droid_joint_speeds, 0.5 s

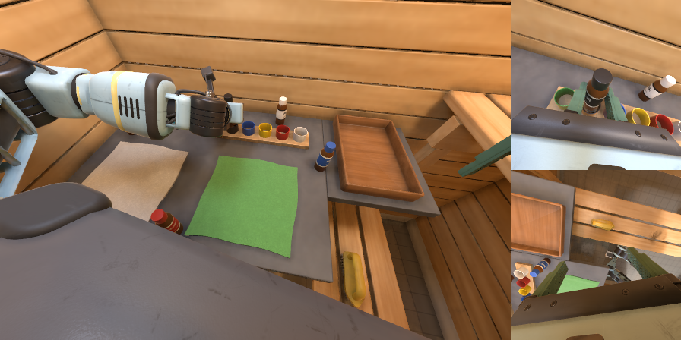R joints 149 58 -89 122 115 -102 -58, 400 -255 1022, 0 0 -100, -82 -57 0, 110. L joints 127 49 -106 120 26 -80 99, 616 260 897, 83 22 -52, 26 -97 0, 33. Torso joints 331. Base. Head 20 54. Camera 207 25 1221, 55 20 -81, 34 -94 0

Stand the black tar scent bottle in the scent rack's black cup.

[0.00, 0.00, 0.00, 0.00, 0.00, 0.00, 0.00, 0.00, -0.05, -0.01, -0.01, -0.02, -0.06, 0.01, 0.03, 1.00, 0.000, 0.000, 0.000, 0.000, 0.00, 0.00]
